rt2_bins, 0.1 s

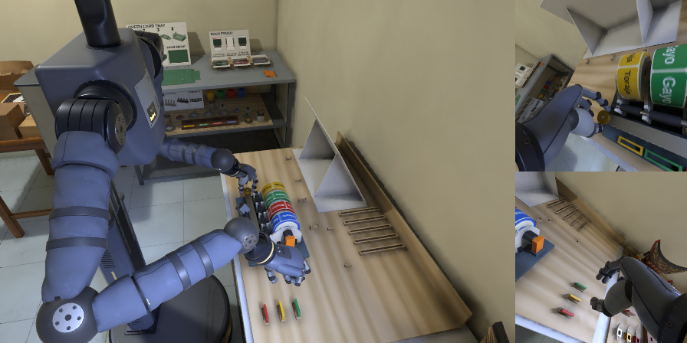R 446 -317 187, 0 0 -100, 99 13 0, 36, tips 15 21 124, 23 72 125, 6 73 125, -10 40 66, -22 39 60. L 363 136 78, 0 0 -100, -61 -79 0, 5, tips -1 -33 124, 31 -59 125, 7 -45 69, -10 -42 62, -21 -41 56. Base. Camera 358 -786 891, 4 78 -62, 100 -5 -1

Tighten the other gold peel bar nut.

0 128 128 128 128 128 128 159 128 128 128 128 128 128 128 128 128 128 128 128 128 128 128 128 128 128 128 128 128 221 133 131 128 124 125 127 128 128 128 128 128 128 128 128 128 128 128 128
